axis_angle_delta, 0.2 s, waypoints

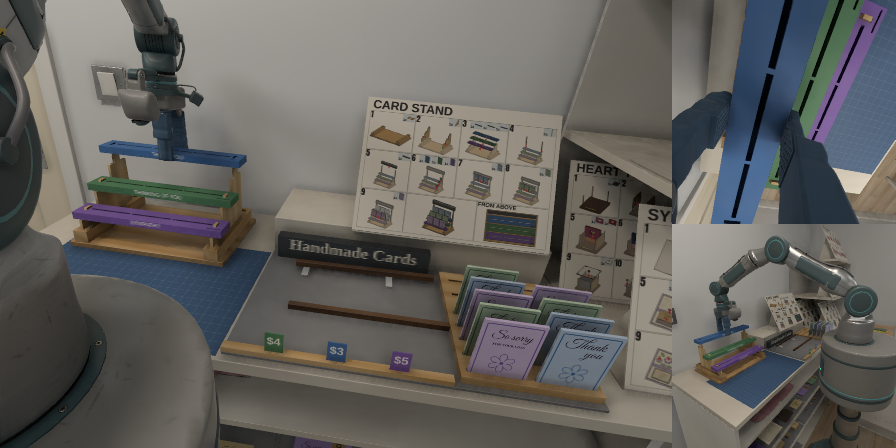R 707 -45 195, -8 3 -100, -93 37 8, 51. Base. Camera -216 -193 478, 86 -25 -45, -24 -97 8

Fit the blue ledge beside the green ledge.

position: 0.0 0.0 -0.1; gripper: 4.0
base: 0.0 0.0 0.0
